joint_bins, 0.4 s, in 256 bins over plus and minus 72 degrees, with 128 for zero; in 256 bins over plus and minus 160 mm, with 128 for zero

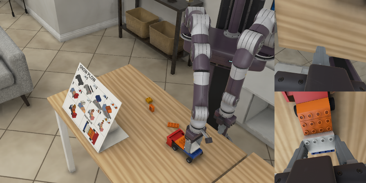R joints -26 77 27 35 -1 41 139, 515 34 69, 0 -1 -100, -93 38 0, 63. L joints -11 46 45 88 -3 1 -8, 368 128 90, 0 0 -100, -37 -93 0, 0. Torso joints 828. Base. Camera 1451 225 1159, -68 -37 -63, -49 87 1

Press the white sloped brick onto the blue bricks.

128 129 128 128 129 128 128 139 128 128 128 128 128 128 128 0 128 128 128 128
